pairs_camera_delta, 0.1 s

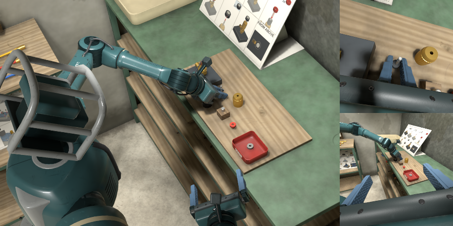R 115 173 1394, -2 -60 80, 91 -35 -24, 110. L 174 -66 1906, 70 18 70, 47 62 -63, 16. Base. Camera 2277, -11 -66 -75

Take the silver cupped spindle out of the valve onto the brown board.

R: position x=+0 y=+0 z=+0 | L: position x=+0 y=+1 z=+1 rotation rx=-0.3 ry=-0.5 rz=+0.5 grip=+15 | base forward=+0 left=+0 turn_left=+0.0
